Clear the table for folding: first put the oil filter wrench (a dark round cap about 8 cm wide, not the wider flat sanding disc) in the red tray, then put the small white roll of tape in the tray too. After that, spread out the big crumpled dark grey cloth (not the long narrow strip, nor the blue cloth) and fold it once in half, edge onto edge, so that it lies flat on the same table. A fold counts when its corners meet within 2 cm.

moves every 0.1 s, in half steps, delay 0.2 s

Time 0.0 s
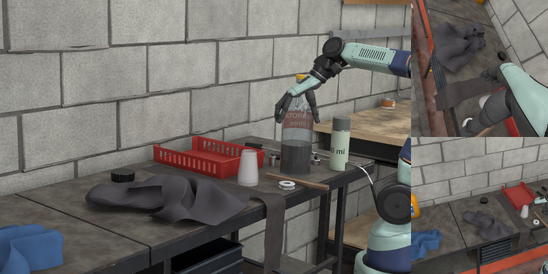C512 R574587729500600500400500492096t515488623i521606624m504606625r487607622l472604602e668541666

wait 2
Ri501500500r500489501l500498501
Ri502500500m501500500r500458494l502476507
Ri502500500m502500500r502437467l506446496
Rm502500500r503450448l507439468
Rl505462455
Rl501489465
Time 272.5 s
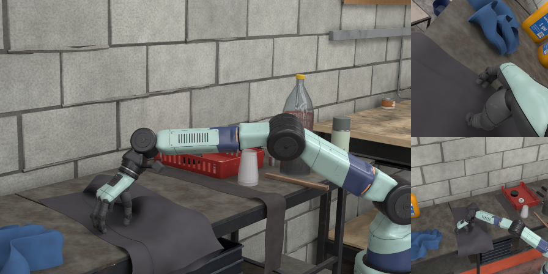C512 R444647652501600502423502436057t515511624i524583625m506583625r490540566l478539560e557586663

Rt500512500i500488500m500488500
Rt500507499i499496499m500497499
Rt502523494i498487497m500491497r500500498l501500498
Rt504537487i498480495m499484494r500500497
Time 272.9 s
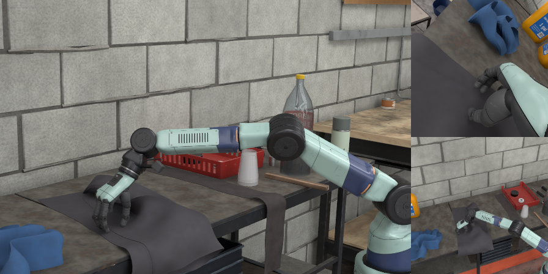C512 R444647651501600502423502436037t515520625i524574626m506570625r490540566l478539560e557586663

Rt504536485i498480495m499483494r500500497l501500497
Rt502520491m499489496r500500497
Rt497475509i501510503m501512505r500500502l500500502
Ri502512503m501514506r500500502l500500502
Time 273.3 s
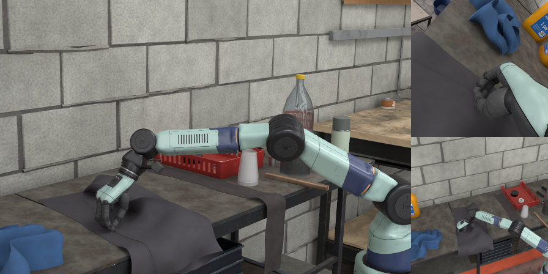C512 R444648651502600502423502436000t517552615i522558622m505555619r490540563l479539557e557587663

Ri502514504
Rt500488503i502511503r500500502l500500501
Rt500491502i501509502m500502501
Rt500493501i501508501
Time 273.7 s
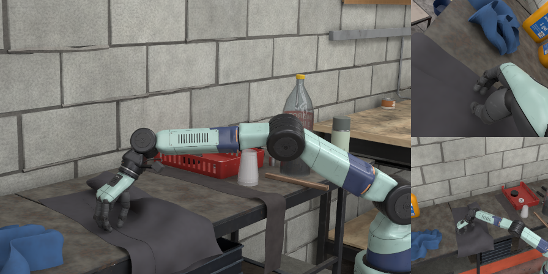C512 R444647652501600502423502436022t515530623i523567625m506567625r490540565l479539559e557586663

R500500500t500494501
hold
Rt500495501
Rt500497500i501502501
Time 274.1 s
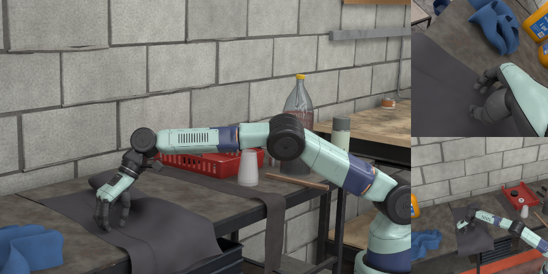C512 R444647652501600502423502436030t515525625i524571626m506569626r490540566l479539559e557586663

Ri500501500
Rt500499500i500499500
Rt500502500
Rt500504500i500498500
Rt500504499
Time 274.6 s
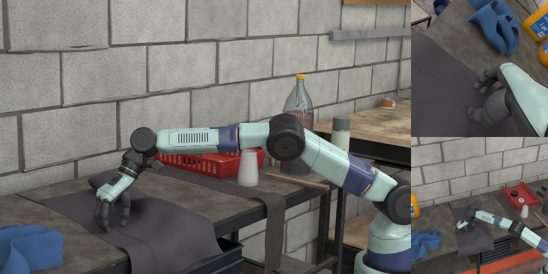C512 R444647652501600502423502436034t515521625i524572626m506569626r490540566l479539559e557586663

Rt500504499i500497499
Ri499497499
Rt500501500i499497499
hold
Rt500499500
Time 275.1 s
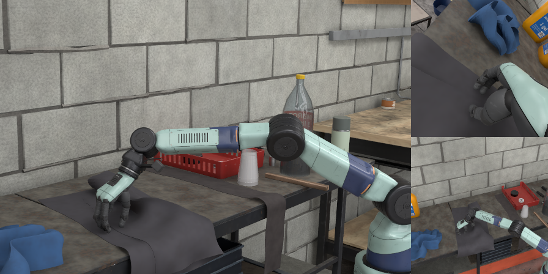C512 R444647652501600502423502436028t515526624i524569625m506569626r490540566l479539559e557586663

Rm500499499
hold
hold
hold
hold
R500502500
R500504500
hold
Rm500501501
Rt500500501
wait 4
Rt500507500i500496501m500494500
hold
Ri500495500m500494499
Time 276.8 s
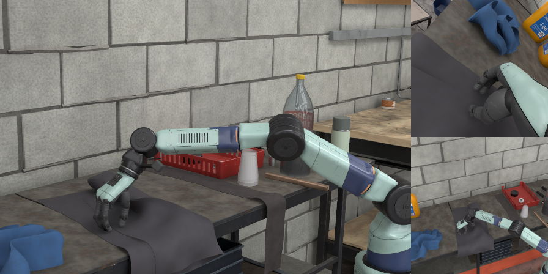C512 R444647652502600502423503436027t515526625i523568625m506568626r490540566l479539559e557586663

Rt501510497i500495498m500496498r500500499
Rt502523492i499489496m500490496r500500497l500500498
Rt500502499i500499500m500499500r500501500l500500501
Rm500502502r500500501l500500501
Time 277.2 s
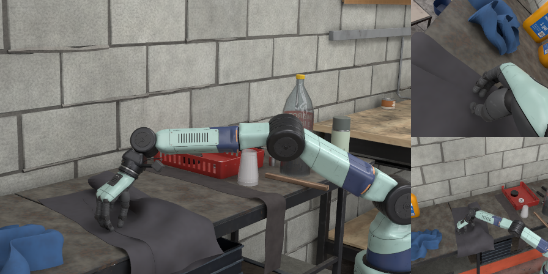C512 R444647652502600502423503436006t516538623i523559624m506559624r490540565l479539559e557586663

Ri501504502m500505503
Rt499492502m500502501
Rt499494502
Rt499494502i500501501
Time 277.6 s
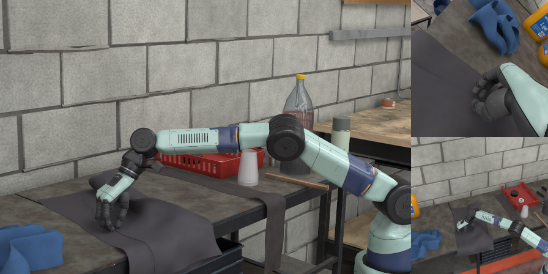C512 R444647651501600502423502436009t515536623i524560625m506560625r490540566l479539560e557586663

hold
Rt499494502
Ri500501500
hold
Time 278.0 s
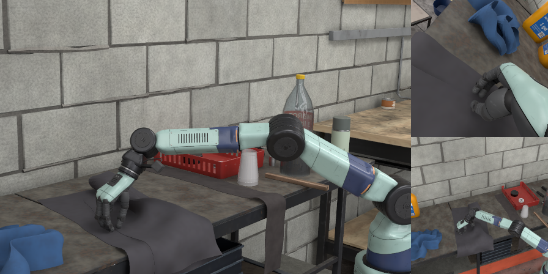C512 R444647651501600502423502436012t515534625i524560626m506561625r490540566l479539560e557586663

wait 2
Rt500495500
hold
R501484503498504499500t500494500m500501500
R503452503497510501500
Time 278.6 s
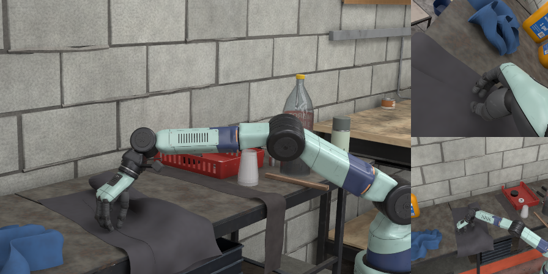C512 R444647651501600502423502436014t515532625i524561626m506561625r490540566l479539560e557586663

R502418505497516501500i500501500
R504396508499520504500t500502500
R503402522499526502500t500504500
R505416540499530504500
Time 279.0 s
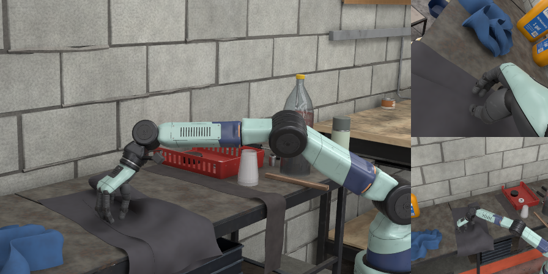C512 R444639652501600501420501440020t515527625i524562626m506562625r490540566l479539560e558584663

R506442566499536502500
R509464588499542502500t500501500
R510482603500544500500
R513492613500546500500e518474502
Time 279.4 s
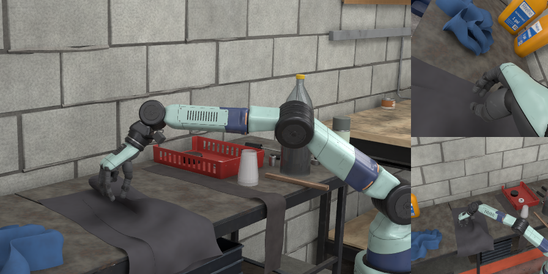C512 R445627659500600500411500455016t515531625i524562626m506562625r490540566l479539560e562577663

R512494617500546500500
R512494617500548500500
R512494617500548500500
R512496617500548500500
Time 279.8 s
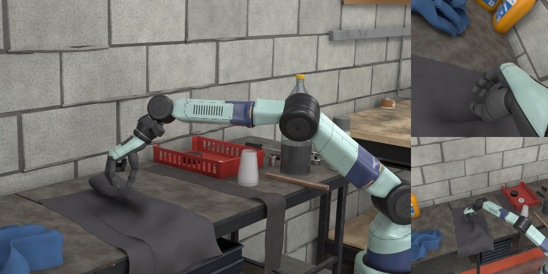C512 R447625676500600499402500479016t515531625i524562626m506562625r490540566l479539560e566573664

R514496617501546498500
R512494617503546499500
R512494617503546499500
R512496617502546501500
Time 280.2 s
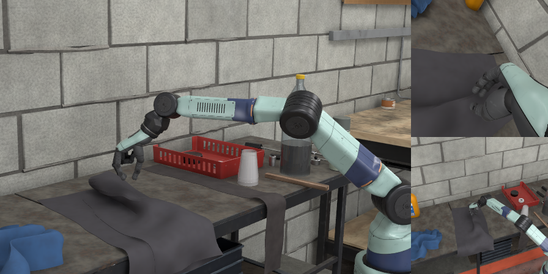C512 R449624695500600499400500505016t515531625i524562626m506562625r490540566l479539560e567571665

R512502610500546500500e483520511
R511510600500544500500
R509520577500536500500
R506530555
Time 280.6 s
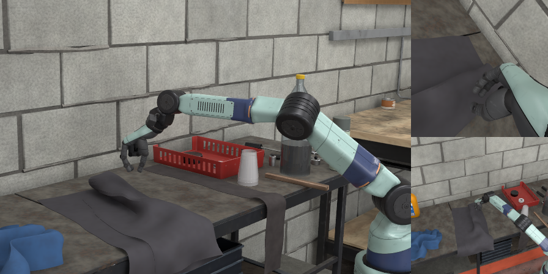C512 R451624714500600500405500531016t515531625i524562626m506562625r490540566l479539560e565573668

R503544533500512500500
R502554518
R499564508
R499570502
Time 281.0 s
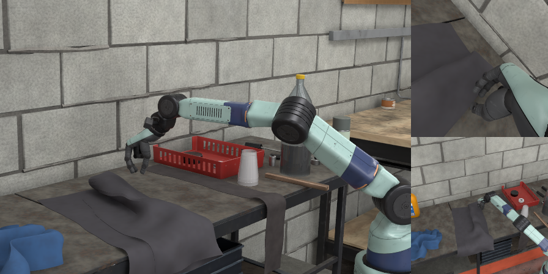C512 R452629723500600499410500543016t515531625i524562626m506562625r490540566l479539560e563576669

R500570500
R500568500
R500560500
R500550500
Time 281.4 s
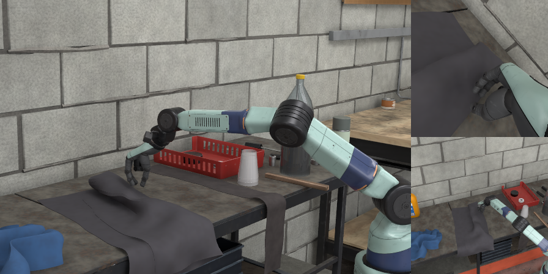C512 R452640723500600499410500543016t515531625i524562626m506562625r490540566l479539560e561578668

R500536500
hold
hold
hold
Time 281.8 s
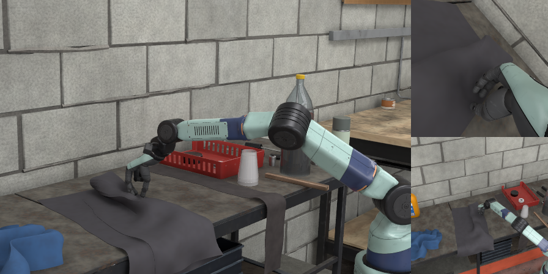C512 R452647723500600500410500543016t515531625i524562626m506562625r490540566l479539560e560580668

R510506514
R520506528t500501499
R528506542e507488511
R533506546
R533504546
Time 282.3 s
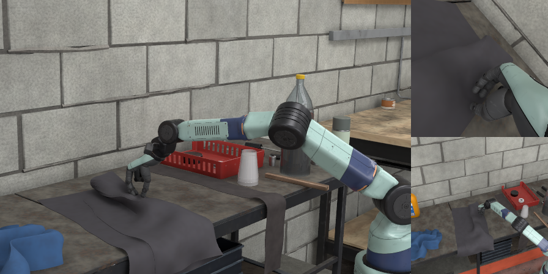C512 R453647725500600499410500543015t515532624i524562626m506562625r490540566l479539560e561578669

R534504548
R532504547
R534504548
R533504546i500501500
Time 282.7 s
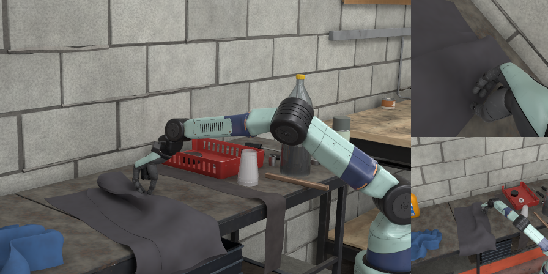C512 R458647732499600499410500543014t515532624i524561625m506562625r490540566l479539560e563576672

R533504546
R531504545
R528504542
R523504531
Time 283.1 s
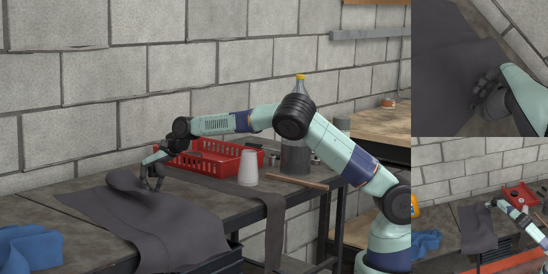C512 R462647738499600499410500543014t515532624i524561625m506562625r490540566l479539560e564574675

hold
R506504508i500502500
Ri500502501
hold
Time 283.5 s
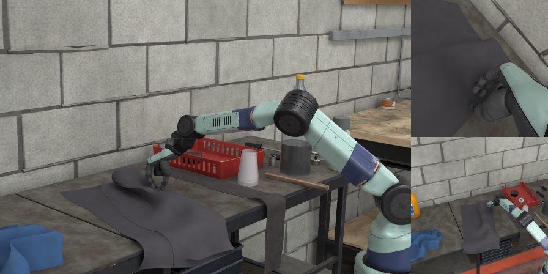C512 R466647743499600499410500543014t515532624i524561625m506561625r490540566l479539560e565572678

hold
Rt501505499i500499500m500497499r500500499l500500499
Rt501510498i499497499m500495498r500500497l501500497
Rt500499500i500502500m500501500r499500500l501500500
Rt499495501r500500501l500500501
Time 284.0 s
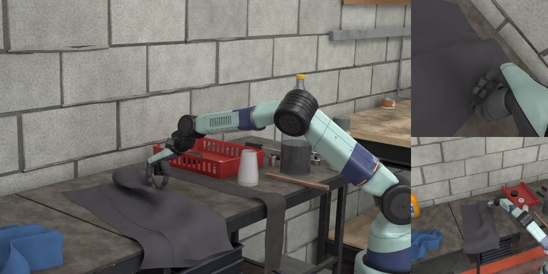C512 R466647744500600499410500543008t516536623i523559625m506559624r490540565l479539559e565572678

Ri501504501
R502498501i501504502
R501470498502498501500t500497501i501504502
R499438496503496503500i501505502
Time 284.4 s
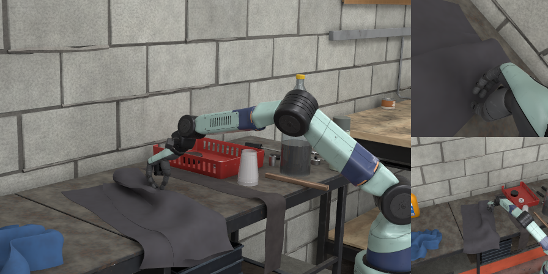C512 R466648744500600499410500543011t515534624i523560624m506561625r490540566l478539559e565572678

R497406490504496506500i500502500
R491396482504494508500i499499499
R478406467504492512500t500501500e521476482
R461426448504488514500i500498500
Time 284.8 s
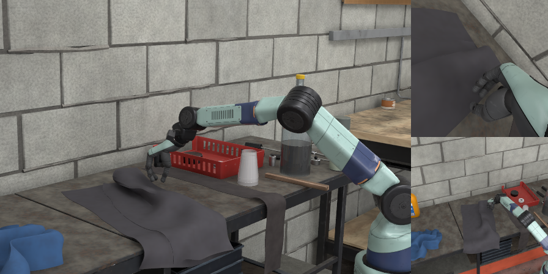C512 R466636743497600501409497541017t515531624i524563626m506562625r490540566l478539560e569568677

R441452422505482517500
R422474402505480521500
R410488388505478523500
R406496382505476523500
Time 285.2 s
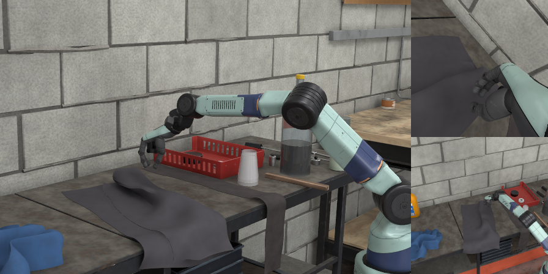C512 R459626734490599503407490535015t515532624i524562626m506562625r490540566l478539560e570567674

R404498381505476523500
R404500381507476524500
R405500384507478524500
R410504390505478523500e468542482
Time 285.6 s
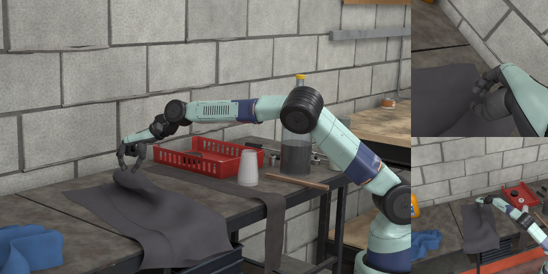C512 R443625716477597504405477522015t515532624i524561626m506562625r490540566l478539560e568569671

R424514408503482520500
R444528431503486516500
R466542458
R479550476
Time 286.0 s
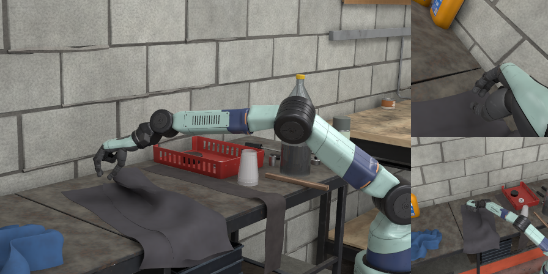C512 R429626699466594503407466510015t515532624i524561626m506562625r490540566l478539560e563575668

R490560486499498502500
R496566494
R499570497
R500568500
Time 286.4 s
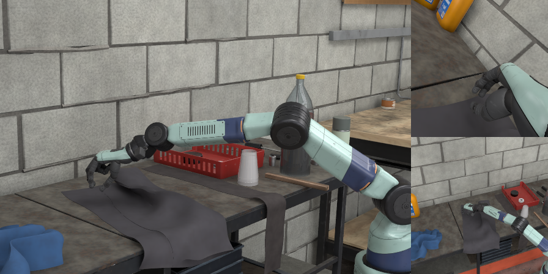C512 R425634694463593503408463508015t515532624i524561626m506562625r490540566l478539560e561579667

R500558500
R500546500
hold
hold
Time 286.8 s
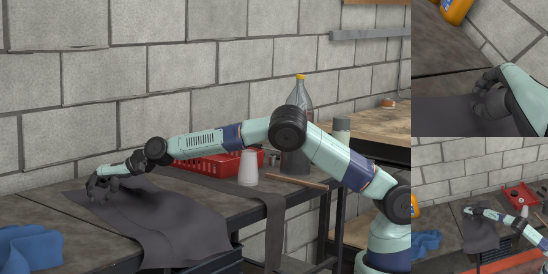C512 R425645694463593503408463508015t515532624i524561626m506562625r490540566l478539560e559581670

R500510500
Rt500497501
Rt500496501
hold
R493508489500498500500t500495501
R485508471500496500500t500494501
R475508451500494500500
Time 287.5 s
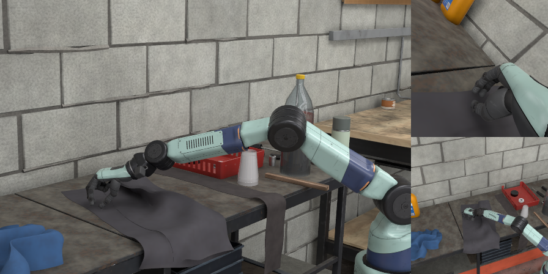C512 R425646694462593503408462508012t515534624i524561626m506562625r490540566l478539560e559582670

R471508437500492500500t501494501
R469508432500492500500t502494502
R468510429500492500500t502494502
R467510431500492500500
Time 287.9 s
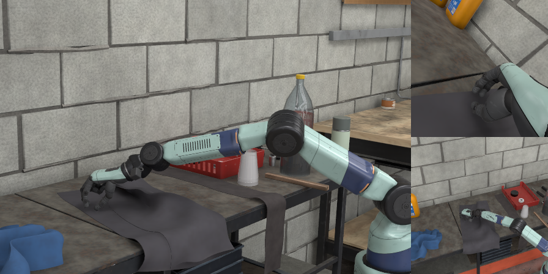C512 R422646687462593502408462505014t513533624i524561626m506562625r490540566l478539560e557585668

R468510429t503495501
R467510431500494500500
R468510429500492500500t504495501
R468510429500492500500t504495502
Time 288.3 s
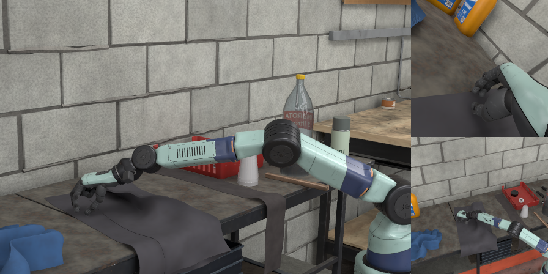C512 R417646677462593501407462501015t513532624i524561626m506562625r490540566l478539560e555591664

R468510429498492499500t504495502
R469510432498492499500t504495502
R470510436t504495501
R476512447500494500500t504495501
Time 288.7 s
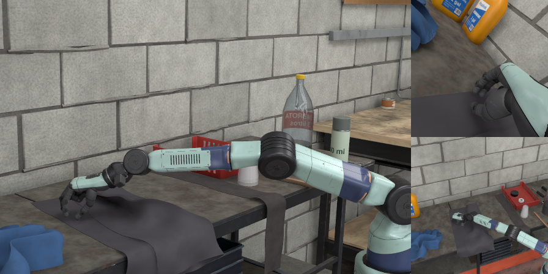C512 R412646666462593499407462497015t514532625i524561626m506562625r490540566l478539560e552599661

R484512467
hold
hold
hold
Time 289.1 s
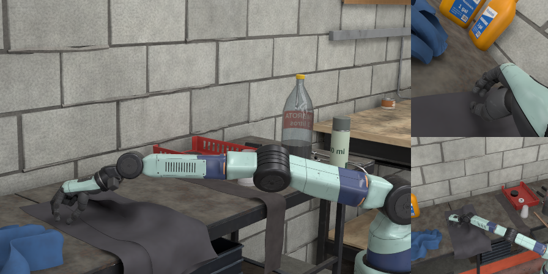C512 R408646659462593498408462494015t516532625i524561626m506562625r490540566l478539560e549608661

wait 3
Rt502495501
hold
R503494497
R512464496499502497500
R520430497499504496500
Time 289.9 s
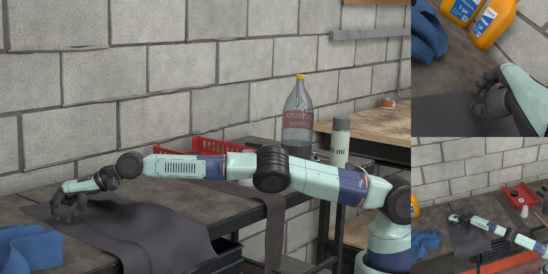C512 R408646658462593498408462494015t516532625i524561626m506562625r490540566l478539560e548609662

R527398497t499499500
R536396500502506494500t498503499
R551404501500508494500t498504499e542416460
R575426505500512489500
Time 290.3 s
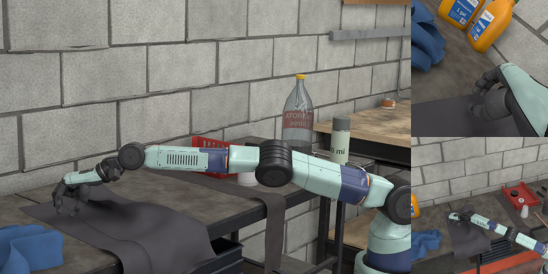C512 R410638658464593498407464496019t517527625i524561626m506562625r490540566l478539560e550603660

R602450511499516485500
R626472515498518482500
R641488516497520480500
R648496518497522478500
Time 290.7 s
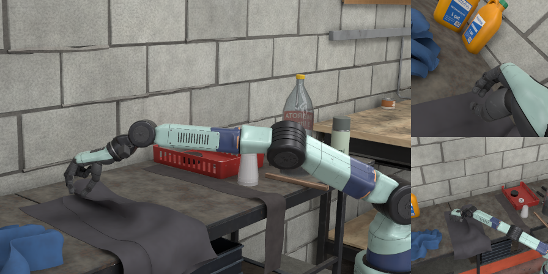C512 R421625659468595500405468501016t515531625i524561626m506562625r490540566l478539560e559587652

R651500517497522478500
R650500519497522478500e605426450
R650500519497522478500
R648498518497522478500
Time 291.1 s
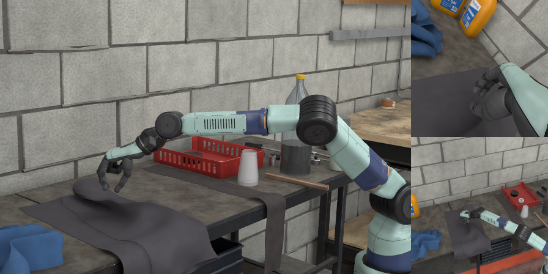C512 R444623661478598501403478512015t515531625i524561626m506562625r490540566l478539560e576569643

R650498519497522478500
R642504518497522478500
R627512517499522478500
R602524513500518483500
